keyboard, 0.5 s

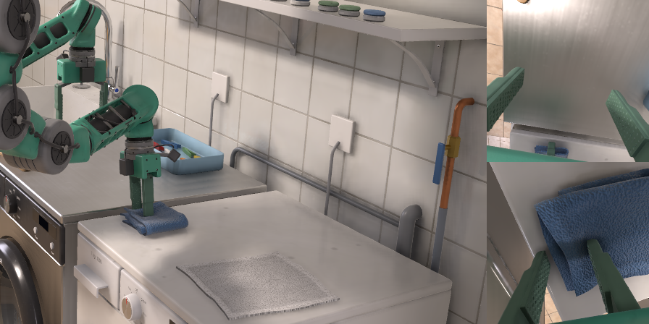R -181 659 1725, 10 98 -15, 55 -19 -81, 45. L -372 506 1986, 0 100 0, 85 0 53, 104. Base. Camera 669, 2 29 96, 100 -7 0

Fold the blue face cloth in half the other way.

R> d5 f1 s8 i4 j2 x34
